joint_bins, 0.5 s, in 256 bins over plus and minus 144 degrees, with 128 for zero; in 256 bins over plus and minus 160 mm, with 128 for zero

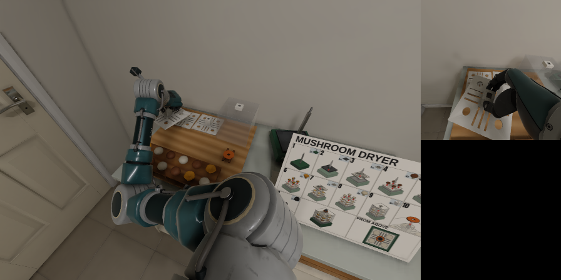R joints 52 -1 52 102 -54 -81 44, 486 -567 204, 44 -17 -88, -34 -94 1, 23, tips 15 28 124, 23 66 125, 6 66 125, -10 42 56, -22 42 51. Torso joints 739. Base. Head -68 45. Camera 84 -80 613, 26 -65 -71, -93 -37 0

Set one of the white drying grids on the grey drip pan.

133 134 117 129 115 113 136 21 128 128 128 128 128 128 128 128 128 128 128 128 128 128 128 128 128 128 128 128 128
